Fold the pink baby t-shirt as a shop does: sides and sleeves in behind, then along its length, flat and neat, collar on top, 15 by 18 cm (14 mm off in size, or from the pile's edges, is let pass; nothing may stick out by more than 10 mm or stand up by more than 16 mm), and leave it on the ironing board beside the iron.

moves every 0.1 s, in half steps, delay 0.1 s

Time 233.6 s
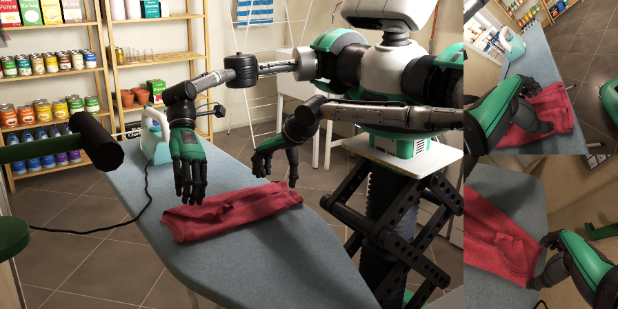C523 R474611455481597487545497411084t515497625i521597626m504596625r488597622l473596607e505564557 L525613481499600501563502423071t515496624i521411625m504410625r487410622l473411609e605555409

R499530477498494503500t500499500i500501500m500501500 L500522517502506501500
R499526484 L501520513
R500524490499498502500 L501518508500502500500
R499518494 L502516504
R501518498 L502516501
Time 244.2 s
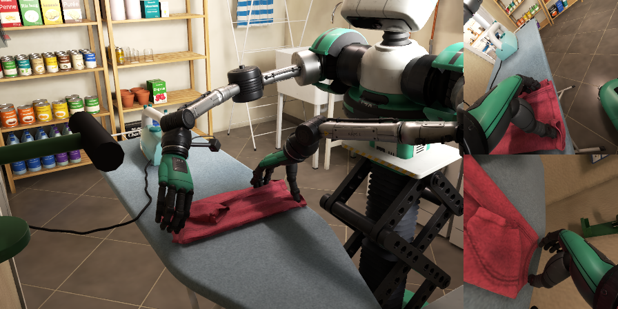C523 R464622446465591480541495409066t515507624i521587626m504588625r488587621l472588609e508571550 L527623485499600502565502424096t516509622i521396624m504395625r487394622l472398603e603559409

R500512500t500505500l500499500 Lt499498500
R500514500t500499500i500499500m500498500l500502499 Lt502498500
R500516500t500499500l499502499 Lt499498500
R500512500l499503499 Lt502498501m500502501
Rt500499500 Lt498498501
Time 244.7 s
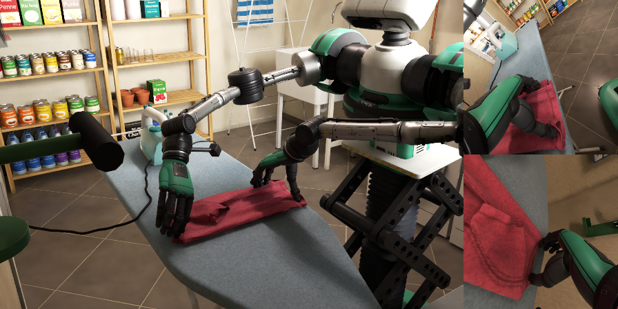C523 R464625446465591480541495409061t515509624i521585626m504586625r488586621l473586610e508573550 L527623485499600502564502424096t516509622i521396624m504395625r487394622l472398603e603559409

Lt502498501
Lt499498500
Lt503498500
Rt501499500 L500506500t499498500
R499506502 Lt502498501
Lt498498501
Lt502498501
R497506500 Lt499498501
Rt502498500 Lt502498501m501502500
R499508502 Lt500498500
hold
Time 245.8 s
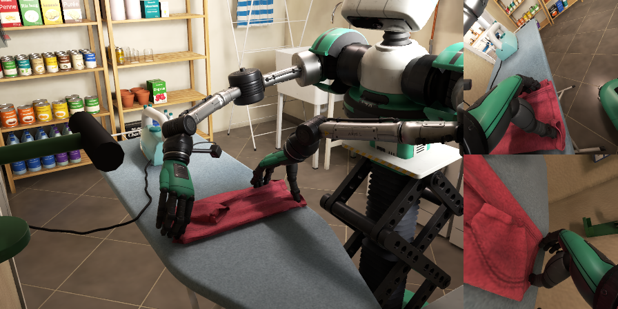C523 R464625446464591480541496409062t514509624i521585626m504585625r488586621l473585610e508573550 L527623485499600502565502424096t516509623i521396624m504395625r487394622l472398603e603559409

Lm500501500
R497506500 Lt502498501
R496506499t502498501 Lt498498501
R496508499 Lt502498501
R493508500t502499501i501501499 Lt499498500
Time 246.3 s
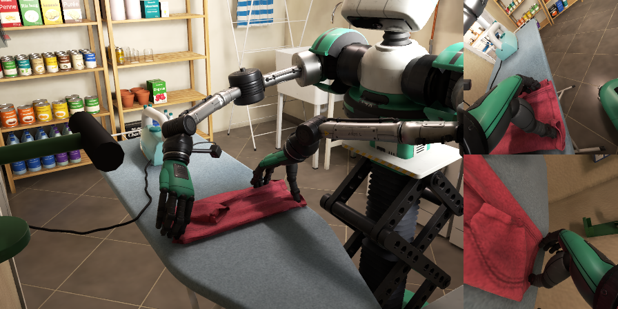C523 R464625446464591480541496409062t515508624i521585626m504585625r488586621l473585610e509573549 L527623485499600502565502424096t515509623i521396624m504395625r487394622l472398603e603559409

R491508499 Lt503498500
R491508499i500501500 Lt500498500
R491508499i500500501 Lt503498501
R491508499t499501500i499497501m500499500r500496500l500501499 L500506500t499498501
R491508499t499506500i500494500m500498500r500493500l500496499 Lt502498501
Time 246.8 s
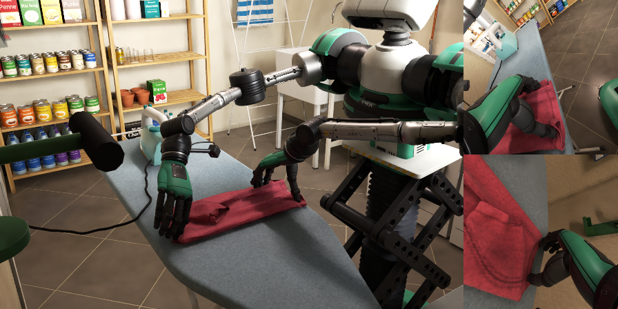C523 R463625445464591480541496409063t517508625i521586626m504585625r488586621l473585610e509573548 L527623485499600502565502424096t516509622i521396624m504395625r487394622l472398603e603559409

R491508499t499512499i500492500m500497500 Lt499498501m501502501
R492506497t500513499i500493500m500496500l499497498 Lt503498501
R495506497t500509499m500496500r500496500l499497499 Lt500498500
R495506497i500496500m500495500r500494500l500494500
R494506498m500495500r500493500l500494500
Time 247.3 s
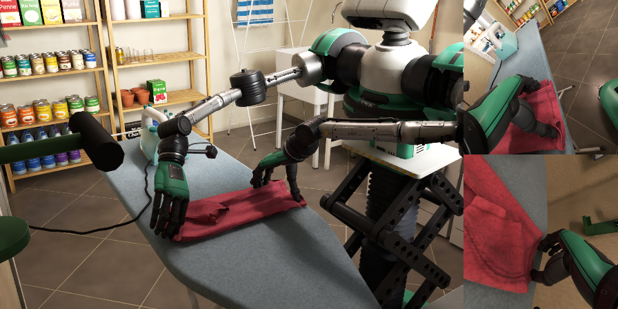C523 R461625445464591480541496409046t515518624i521577626m504580625r488578621l472579609e510573546 L526623485499600502565502424096t516509622i521396624m504395625r487394622l472398603e603559409

R494506498t500501500i500497500m500496500r500494500l500495500 Lt503498501
R494506498m500497500r500496500l500496500 Lt498498501
R492508497i500497499r500497500l500497500 Lt502498501
R492506497t500499500i500498499r500498500 Lt500498500
R492506497i500499500m500499500l500498500 Lt503498500
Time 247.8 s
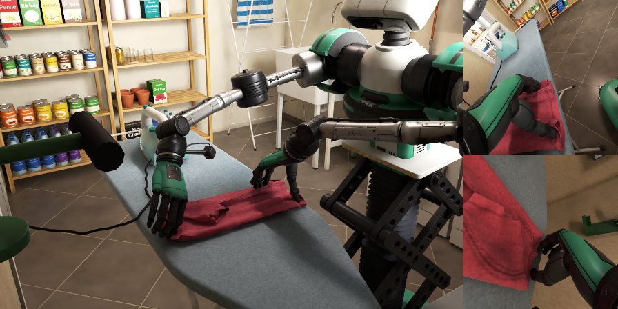C523 R461625444465591480541495409041t516518624i521573625m504575625r488570621l472572609e511573544 L527623485499600502565502424096t515508623i521396624m504395625r487394622l472398603e603559409

R492506497l500499500 L500506500t500498500
R492508497 Lt503498501
Rt498496501i500507500m500506500r500510500l500512500 Lt499498501
Rt498489501i500512500m500511500r500511501l500517500 Lt503498501m501502500
Rt498487500i500511500r500511500 Lt500498500
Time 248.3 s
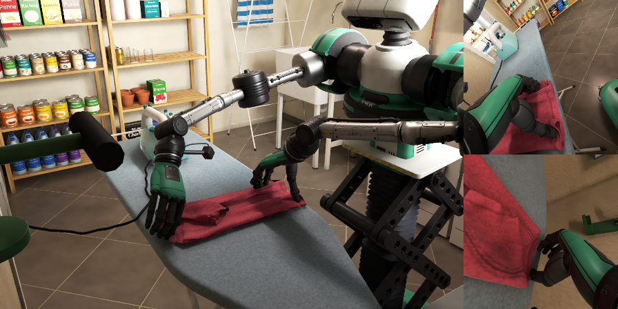C523 R460625444465591480541496409045t516517624i521577625m504578625r488574622l472578610e511573542 L527623485499600502565502424096t515508622i521396624m504395625r487394622l472398603e603559409

Rt498487500r500509500 Lt503499500
Rt499488500 Lt500498500
Lt503499501
Lt499498501
Lt503498501
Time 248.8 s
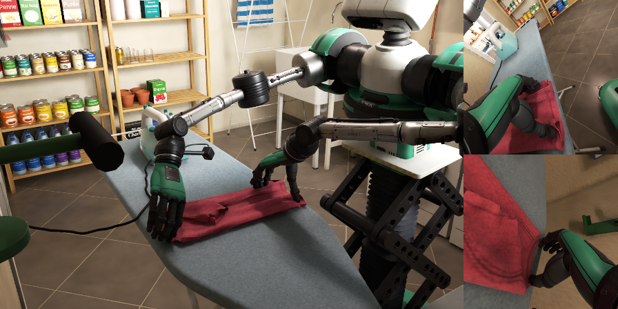C523 R460625443465591480541496409064t514506625i521585625m504585625r488585622l472587609e512573542 L526623485499600502565502424096t515509622i521396624m504395625r487394622l472398603e603559409

R495504504 Lt500498500
R495498504t501497499 Lt503499500
R496494502t502498499 Lt500498501
R499490502 Lt503498501
R500486500t500504500 Lt499498501m500502501
R500484500t500505501 Lt503498500
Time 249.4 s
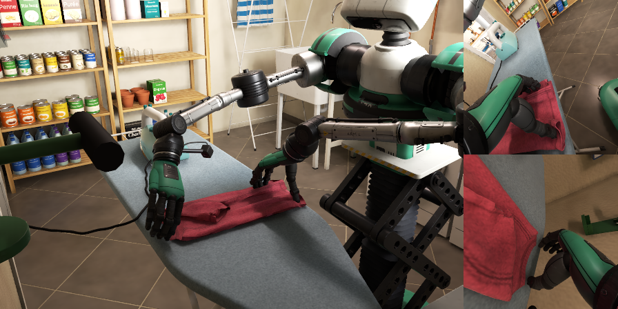C523 R459624444465591480541496409067t515503624i521585625m504585625r488585622l472587609e511572542 L526623485499600502565502424096t515509623i521396624m504395625r487394622l472398603e603559409

R503484500 Lt500498500
R502484501501502498500 Lt503498500
R501484506t500502500i500499500 Lt499498501
R501482508501502496500t500506500i500497500m500498500 Lt502498501
R503482510502504494500t499500500i500499500m500499500r500499500 Lt499498501
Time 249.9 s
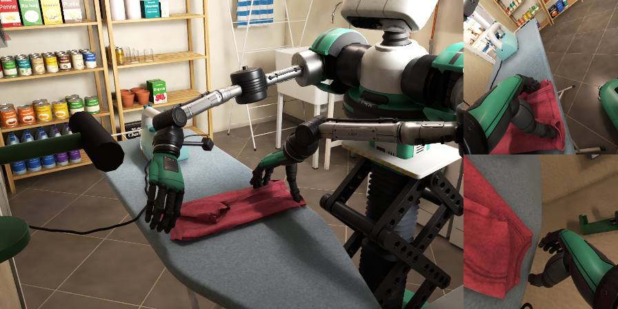C523 R460620444465592480540496408061t515509625i521585625m504585625r488585622l472587609e510570544 L526623485499600502564502424096t515509622i521396624m504395625r487394622l472398603e603559409

R505482513503506492500t500499500 Lt503498500
R507484515501506491500t500499500l500499500 Lt500498500
R504482518501506491500 Lt503498500
R506482519503506490500i500499500r500499500l500498500 Lt499498501
R508480520504508488500t500505500i500497500m500498500l500499500 Lt502498501
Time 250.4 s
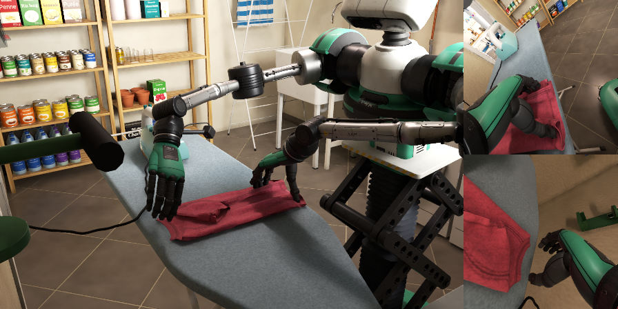C523 R461615448471594484535494406059t515510625i521584625m504584625r488585622l472586609e508568548 L526623485499600502564502424096t516509622i521396624m504395625r487394622l472398603e603559409

R507484517503508490500t500501500i500499500m500499500 Lt499498501
R503492510 Lt503498500
R500498503501500498500 Lt500498500m500501500
Lt503498501
Lt499498501
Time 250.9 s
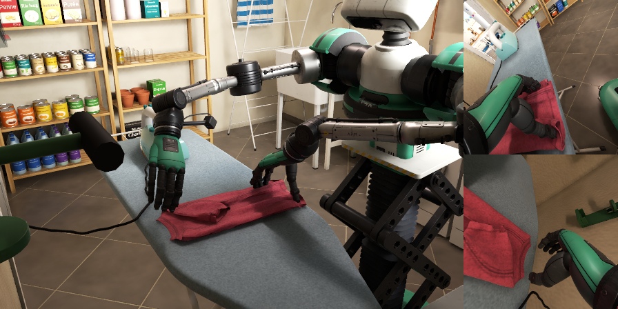C523 R462612451476596487531494405057t515511625i521583625m504583625r488584622l472585609e507567551 L526623485499600502564502424096t515509622i521396624m504395625r487394622l472398603e603559409

Lt503498501
Lt500498500
Lt503498500
Lt500498500
Lt503498501
Lt499498501
Lt502498501
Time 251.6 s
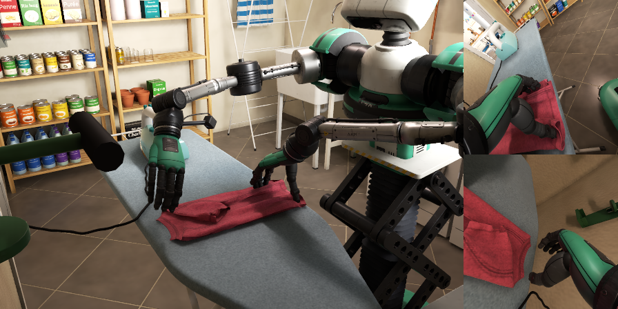C523 R462612451476596487531494405057t515511625i521583625m504583625r488584622l472585609e507567551 L526623485499600502564502424096t515509622i521396624m504395625r487394622l472398603e603559409

Lt500498501
Lt503498501
Lt500498500
Lt503498500m500501501
Lt500498500
Lt503498501
Lt499498501
R499498502500504497500r500499500 L502504501t502498501
R499492509499514494500 L502498501t500498500
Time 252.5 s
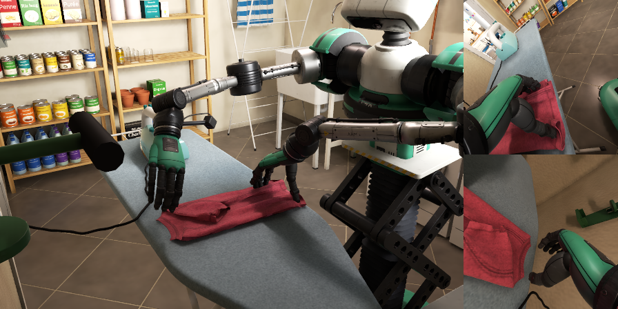C523 R462612451476596487530494405057t515511625i521583625m504583625r488584622l472585609e507567551 L526623485499600502564502424096t515509623i521396624m504395626r487394622l472398603e603559409

R497484515499524492500t500501500i500499500r500499500l500499500 L500494500t503498500
R497482518497526490500t500506500i500497500m500498500e490482532 L500490500t500499500
R498484516498526489500t500501500i500499500m500499500r500499500 L500486500t502500501
R498488516498526489500 L502484501t496502501m500500499
R497488515499526492500m500499500r500499500l500499500 L500482500t499503500m500499499
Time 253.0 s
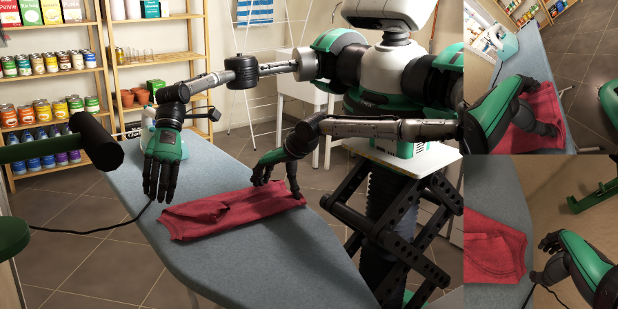C523 R462609455482598490509491401053t515514625i521581625m504582625r488583622l472584609e505564557 L527621485499600502564502424096t517507623i521396624m504396626r487394622l472398603e603558409

R498490513500524490500 L500484500t499503500
R499492512500524490500t500501500i500499500r500499500 L501484498t502502500m501500500r500501500
R497494510500524493500t500501500 L499482494500498500500t501501500m500501500
R496494509500524493500r500499500 L499480487500494500500t500498501i500502501m500502500r500502500l500501500
R498496506501522491500 L499480480500492500500
